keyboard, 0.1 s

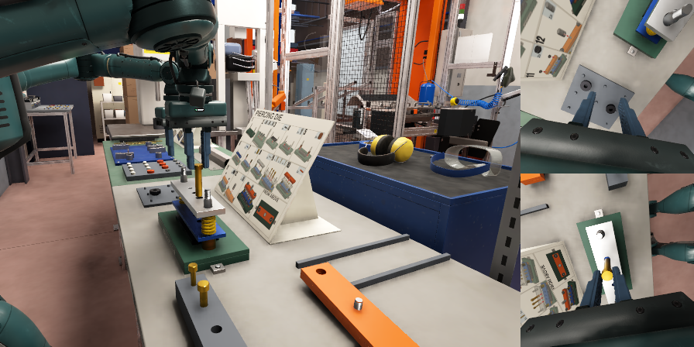R -124 152 658, 0 100 1, -90 0 -44, 19. L -225 180 924, 0 100 0, -75 0 -66, 40. Base. Camera 337, 0 25 97, 100 -1 0

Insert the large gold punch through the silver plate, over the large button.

R> d1 f3 x11
